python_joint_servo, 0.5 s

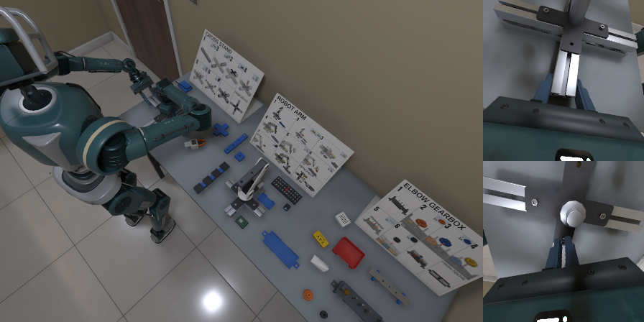R joints 77 24 -103 95 -104 73 -27, 428 -69 72, 0 0 -100, 98 20 0, 8. L joints 53 36 -79 66 -61 61 -95, 470 113 24, -17 -72 -68, -97 22 0, 40. Torso joints 466. Base. Camera -97 -740 1158, 41 20 -89, 53 -85 5
right.servo_j([1.349, 0.422, -1.804, 1.660, -1.810, 1.271, -0.470])
right.gripper.move(0.008)
left.servo_j([0.925, 0.624, -1.386, 1.156, -1.063, 1.068, -1.652])
left.gripper.move(0.040)
torso.move(0.466)
base.move(0.000, 0.000, 0.000)

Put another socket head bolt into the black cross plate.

right.servo_j([1.332, 0.423, -1.809, 1.643, -1.817, 1.251, -0.483])
right.gripper.move(0.000)
left.servo_j([0.925, 0.625, -1.386, 1.159, -1.063, 1.064, -1.647])
left.gripper.move(0.028)
